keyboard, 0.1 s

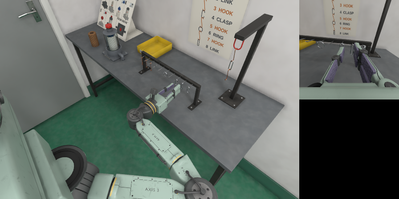R 82 607 604, 71 0 71, 70 -8 -71, 26. Base. Camera 738, -4 75 66, 100 5 0

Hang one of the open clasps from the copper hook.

> a3 f4 w9 e1
